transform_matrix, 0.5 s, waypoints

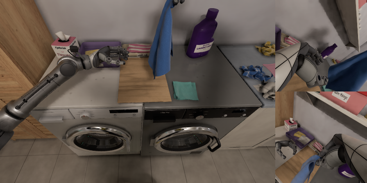R 619 -116 428, -6 19 -98, 96 29 0, 0, tips 17 44 135, 26 55 136, 6 53 135, -11 51 131. L 635 61 201, -19 -97 -12, -98 19 0, 45, tips 14 -20 134, 25 -81 135, 7 -81 135, -11 -82 131. Base. Head 0 49. Camera 133 0 548, 66 0 -75, 0 -100 0
right matrix: -0.288 0.956 -0.059 0.619 0.937 0.294 0.188 -0.116 0.197 -0.001 -0.980 0.428; gripper: 0.000; thumb: 0.017 0.044 0.135; index: 0.026 0.055 0.136; middle: 0.006 0.053 0.135; ring: -0.011 0.051 0.131
left matrix: -0.025 -0.981 -0.193 0.635 -0.116 0.195 -0.974 0.061 0.993 -0.002 -0.118 0.201; gripper: 0.045; thumb: 0.014 -0.020 0.134; index: 0.025 -0.081 0.135; middle: 0.007 -0.081 0.135; ring: -0.011 -0.082 0.131
base: 0.000 0.000 0.000
head: 0.000 0.851

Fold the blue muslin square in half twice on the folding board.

right matrix: -0.288 0.956 -0.059 0.619 0.937 0.294 0.188 -0.115 0.197 -0.001 -0.980 0.428; thumb: 0.020 0.068 0.126; index: 0.022 0.040 0.130; middle: 0.006 0.048 0.132
left matrix: -0.024 -0.981 -0.194 0.635 -0.117 0.195 -0.974 0.060 0.993 -0.001 -0.120 0.200; index: 0.025 -0.080 0.135; middle: 0.007 -0.080 0.135; ring: -0.011 -0.081 0.131
base: -0.001 0.000 0.000
